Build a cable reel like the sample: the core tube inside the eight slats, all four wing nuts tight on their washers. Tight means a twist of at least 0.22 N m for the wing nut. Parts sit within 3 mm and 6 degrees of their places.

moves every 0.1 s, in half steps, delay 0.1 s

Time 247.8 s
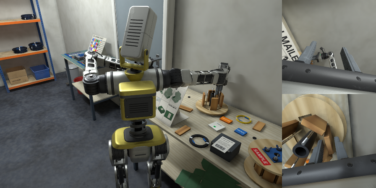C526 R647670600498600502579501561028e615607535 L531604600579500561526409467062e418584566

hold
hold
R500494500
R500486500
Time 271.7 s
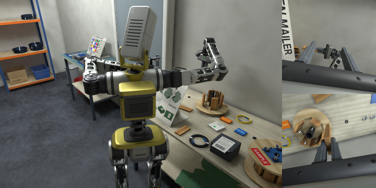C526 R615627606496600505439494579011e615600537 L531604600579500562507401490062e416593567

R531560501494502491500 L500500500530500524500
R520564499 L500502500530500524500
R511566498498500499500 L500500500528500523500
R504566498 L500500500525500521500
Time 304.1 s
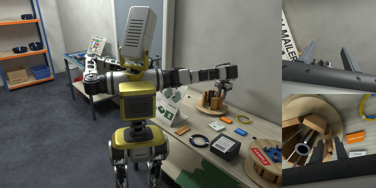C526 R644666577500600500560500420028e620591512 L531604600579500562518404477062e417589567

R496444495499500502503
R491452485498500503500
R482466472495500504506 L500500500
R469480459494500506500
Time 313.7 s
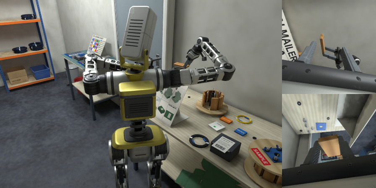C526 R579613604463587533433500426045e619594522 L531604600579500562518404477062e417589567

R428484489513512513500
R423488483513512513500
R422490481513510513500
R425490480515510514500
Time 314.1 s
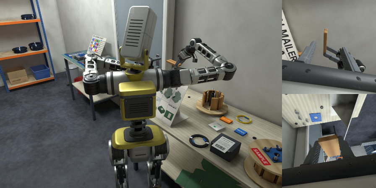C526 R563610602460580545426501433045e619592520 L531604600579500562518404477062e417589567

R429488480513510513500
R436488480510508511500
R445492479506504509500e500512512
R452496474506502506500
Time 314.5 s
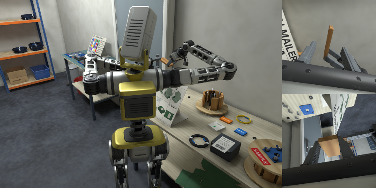C526 R549607598457572554422500438045e619591518 L531604600579500562518404477062e417589567

R458498473
R462500473
R467502477
R473500480
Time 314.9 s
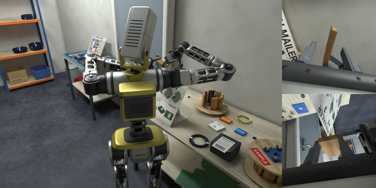C526 R540607592456570556421500438045e619594521 L531604600579500562518404477062e417589567

R480498487
R487500491
R493500496
hold
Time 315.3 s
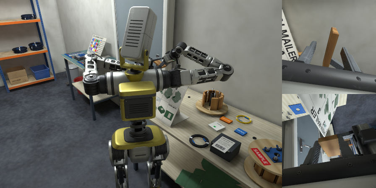C526 R536607589456570556421500438045e618596526 L531604600579500562518404477062e417589567

hold
hold
L500500500500500500460
L500500500500500500460
L500500500500500500460
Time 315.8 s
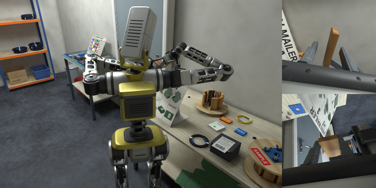C526 R536607589456570556421500438045e618596526 L531604600579500562518404477039e417589567

L500500500500500500475
hold
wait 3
R500500500500500500519
hold
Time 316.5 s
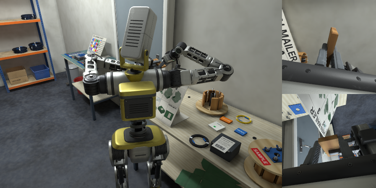C526 R536607589456570556421500438045e618596526 L531604600579500562518404477011e417589567

hold
hold
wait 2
R502496497499504502500 L500500500498500499500
R504490493495508504500 L500500500495500497500
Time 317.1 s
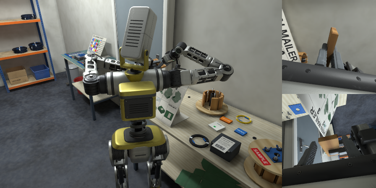C526 R536607589456570556421500438064e618596526 L531604600579500562518404477011e417589567

R508484491493512507500 L500500500491500492500
R510478488492516509500 L500500500488500490500
R510474488488520511500 L500500500484500487500
R509474489484522514500 L500498500483500486500
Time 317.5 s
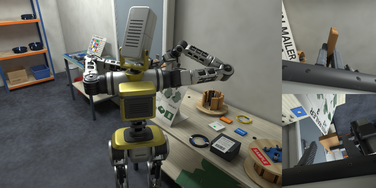C526 R538604587457571556417493445064e618596525 L531604600579500562513402483011e417591567

R506478494484524514500 L499500502481500485500
R502482497486524515500e492506531 L500500500481500485500
R499486502486524515500e491506532 L500502500481500485500
R498488503484524514500e489506538 L501500498481500485500
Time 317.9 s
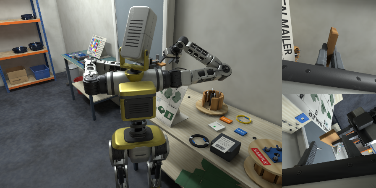C526 R539599586460573556410479462064e617597531 L531604600579500562503400497011e416595567

R498488503484524514500e487508542 L500500500481500485500
R498486503486524515500 L500498500482500484500
R498486503486524515500 L500498500482500484500
R498486503486524515500 L500500500481500485500
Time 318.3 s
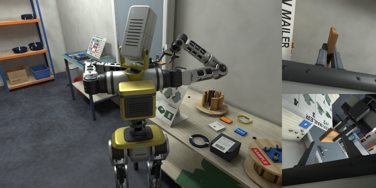C526 R538596586461575554408466482064e614599539 L531604600579500562492401511011e416600567

R498486503484524514500 L500500500481500485500
R498486503484524514500 L500500500481500485500
R496488502486524515500 L500500500483500486500
R497488501487524513503 L500500500483500486500e503514499
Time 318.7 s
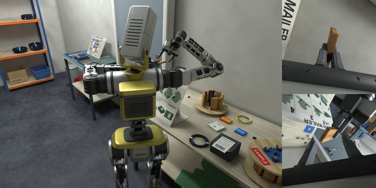C526 R538593587463577552411455503064e611598546 L531604600579500562481405525011e416605567

R499488502487524513500e489492517 L500498500482500484500e501514498
R498490503486524515492 L500498500482500484500e501518498
R498490503486524515500 L500500500481500485500
R497494505484524514493 L500502500481500485500
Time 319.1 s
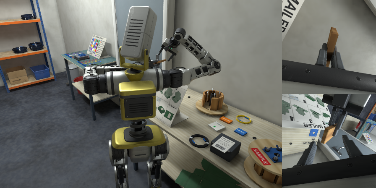C526 R538591588464578551418447524059e609597550 L531603600579500562470412537011e416608566

R496494507484524514500 L500500500481500485500
R494498506486524515493 L500500500481500485500
R494500506486524515500 L500498500481500485500
R493500507486524515494e500490500 L500498500484500485500
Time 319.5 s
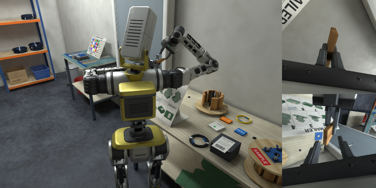C526 R537590589465580548430443544045e606596553 L531604600579500562461422549011e416613566

R492504509487522513500 L500500500482500484500
R492508509488520511497 L501502498481500485500
R490514512490516508500 L501500498484500487500
R489520514493510507500 L500500500488500490500
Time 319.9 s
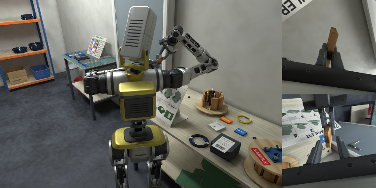C526 R535590590465582546445442560036e606595554 L531604600579500562453435559011e417617565

R490520512497506505500 L499500502489500491500
R495516508 L500500500
R497510505 L500500500497500498500
hold
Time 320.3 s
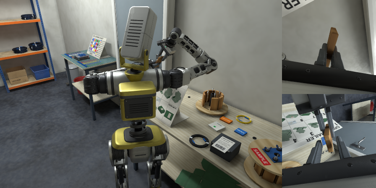C526 R533594593465582545450442565036e605597555 L531604600579500562449442564011e418620564

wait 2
R500500500
R499502502
R496502502
R496502502
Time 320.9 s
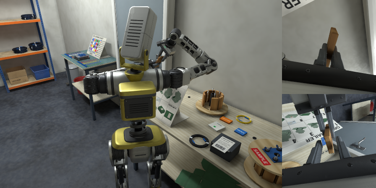C526 R533595593465582545450442565036e605597555 L531604600579500562449443564011e418620564

hold
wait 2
R500500500500500500464
hold
hold
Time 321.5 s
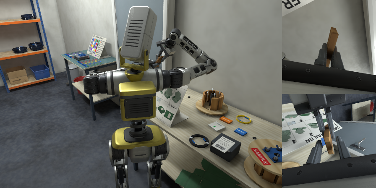C526 R532595594465582545450442565025e605597555 L531604600579500562449443564011e418620564

hold
hold
R500500500
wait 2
L500500500500500500540
L500500500500500500540
L500500500500500500540
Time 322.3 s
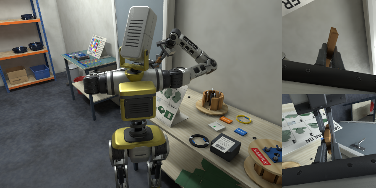C526 R532595594465582545450443565011e605597555 L531604600579500562449443564028e418620564

L500500500500500500519
hold
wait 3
R505500503
R511500509
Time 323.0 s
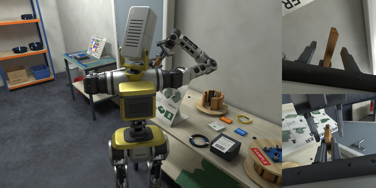C526 R532595594465582545450442565011e605597555 L531604600579500562449443564062e418620564

R521500519
R530500524
R543504525499496497500
R555506526500492493500
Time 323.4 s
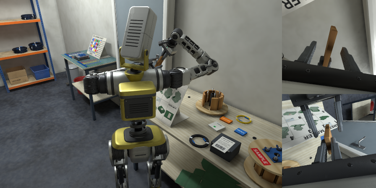C526 R537595597465582545450443565011e607598553 L531604600579500562449443564062e418620564

R564510522499488490500
R569514518499484487500
R574518514498480484500
R576520511499476483500
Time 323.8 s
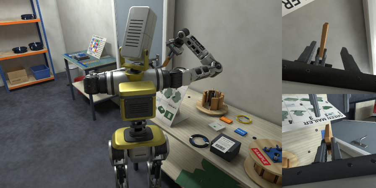C526 R550598602466585542441447560011e611599546 L531604600579500562449443564062e418620564

R578520512500476481500
R578518512500476481500
R576520511499476480500
R572522506498476482500
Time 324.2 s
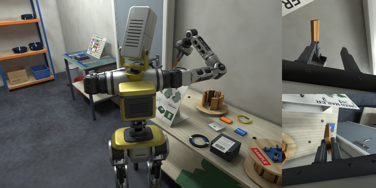C526 R566602604471589536425456548011e614599539 L531604600579500562449443564062e418620564

R567520500499474483500
R559520490498472484500
R549520479497472486500
R542522472497472486500
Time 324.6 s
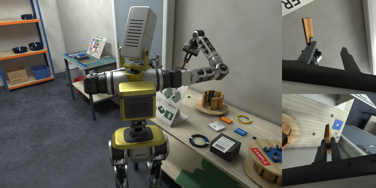C526 R581606604476593529412466533011e616598535 L531604600579500562449443564062e418620564

R541522469497472486500
R541522469496470488500
R541522469494470487500
R539522468494470487500
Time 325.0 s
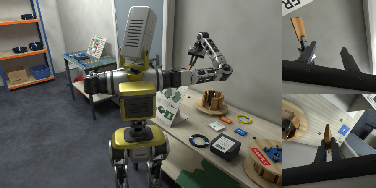C526 R590611598479595522404476514011e618596527 L531604600579500562449443564062e418620564

R538522467496470488500
R536520466496470488500
R538520467496470488500
R539522468496472488500
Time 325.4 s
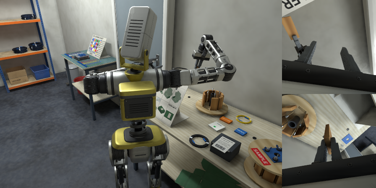C526 R598616591484598514401485492011e619593519 L531604600579500562449443564062e418620564

R539522468496472488500
R538522467496470488500e501492469
R538524470496470488500
R539526473496470488500
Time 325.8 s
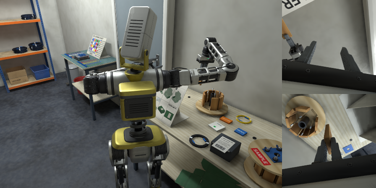C526 R606620584490599509404493471011e620590512 L531604600579500562449443564062e418620564

R537532479495470490500
R534538484494470491500
R531548489495474492500
R526554493496478495500
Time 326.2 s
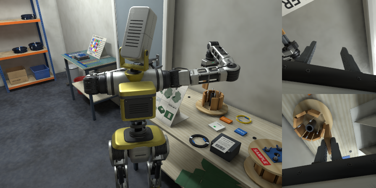C526 R614627579496600503413499451011e619589507 L531604600579500562449443564062e418620564

R518558495498484496500
R511560498498490496500
R506562499
R502564501
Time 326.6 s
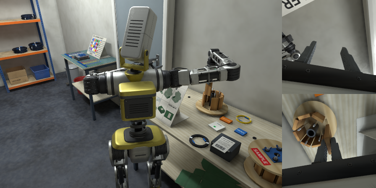C526 R619640578500600501420500440011e619588506 L531604600579500562449443564062e418620564

R502566501
R501566503
R502562504
R503554502
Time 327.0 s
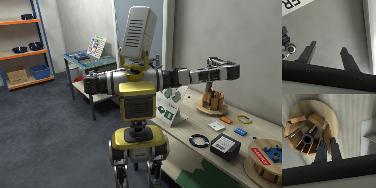C526 R619654578500600500420500440011e619588507 L531604600579500562449443564062e418620564

R503544502
R502532501
R502520504
R502514501
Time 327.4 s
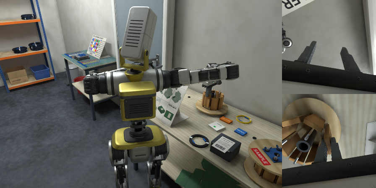C526 R619664579500600501420500440011e619589509 L531604600579500562449443564062e418620564

hold
hold
hold
hold
R501502503
